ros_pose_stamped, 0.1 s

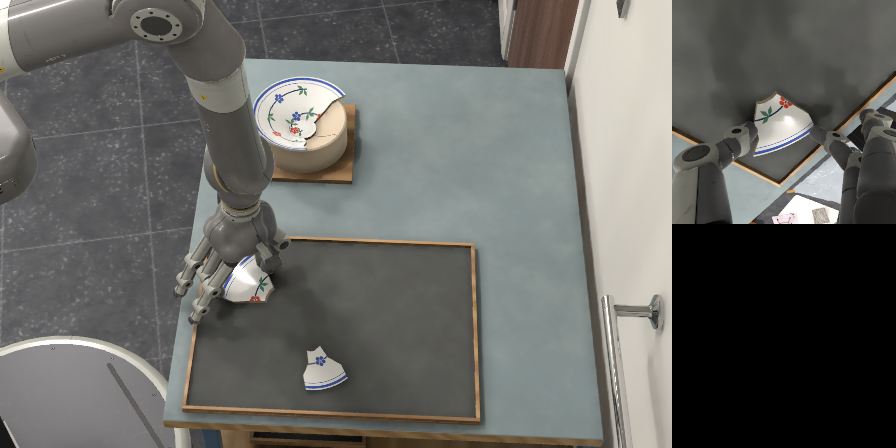R 396 -205 833, -5 0 -100, -100 2 5, 70, tips 0 -48 176, 30 105 172, 0 46 178, -30 101 174. Base. Camera -72 -1169 2359, 34 50 -79, 83 -56 0
pose: {position: {x: 0.3957, y: -0.2053, z: 0.8334}, orientation: {x: 0.700, y: -0.713, z: -0.019, w: 0.017}}
gripper: {position: 0.0704}
thumb: {thumb_x: 0.0000, thumb_y: -0.0477, thumb_z: 0.1758}
index: {index_x: 0.0303, index_y: 0.1050, index_z: 0.1715}
middle: {middle_x: 0.0000, middle_y: 0.0460, middle_z: 0.1783}
ring: {ring_x: -0.0303, ring_y: 0.1009, ring_z: 0.1741}
base: {forward: 0.0000, left: 0.0000, turn_left: 0.000}

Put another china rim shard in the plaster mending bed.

pose: {position: {x: 0.3957, y: -0.2053, z: 0.8388}, orientation: {x: 0.700, y: -0.713, z: -0.019, w: 0.017}}
gripper: {position: 0.0560}
thumb: {thumb_x: 0.0000, thumb_y: -0.0371, thumb_z: 0.1747}
index: {index_x: 0.0303, index_y: 0.0992, index_z: 0.1745}
middle: {middle_x: 0.0000, middle_y: 0.0296, middle_z: 0.1754}
ring: {ring_x: -0.0303, ring_y: 0.0998, ring_z: 0.1747}
base: {forward: 0.0001, left: 0.0000, turn_left: 0.000}
